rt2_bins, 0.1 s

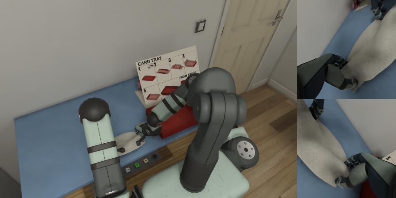R 471 -42 15, 2 0 -100, 99 11 2, 47, tips 12 11 105, 17 68 106, 4 73 105, -11 73 102. L 474 155 15, 3 0 -100, -99 10 -3, 48, tips 12 -11 104, 18 -72 106, 4 -72 105, -10 -71 103. Base. Camera -87 206 911, 62 -33 -71, -47 -88 0

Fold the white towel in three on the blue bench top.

0 128 128 128 128 128 128 175 128 128 128 128 127 128 128 126 128 128 125 128 128 128 128 128 128 128 45 128 130 128 128 128 128 128 128 128 128 128 128 128 128 128
